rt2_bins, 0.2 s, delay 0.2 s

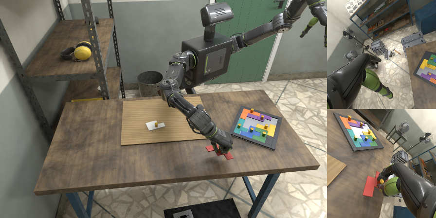R 584 -405 923, 0 0 -100, 50 87 0, 5, tips 15 38 123, 24 59 125, 6 58 124, -10 40 58, -21 40 53. L 532 149 1264, 0 -1 -100, -100 0 0, 96, tips 15 12 123, 21 -106 124, 4 -106 125, -13 -107 122, -28 -104 102. Base. Camera 989 -946 1687, -64 41 -64, 54 84 -1

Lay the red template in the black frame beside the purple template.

0 128 128 128 128 128 128 255 128 129 127 128 127 127 128 127 128 127 129 127 128 128 128 128 128 128 128 128 128 0 128 128 128 128 128 128 128 128 128 128 128 128 128 128 128 128 128 128
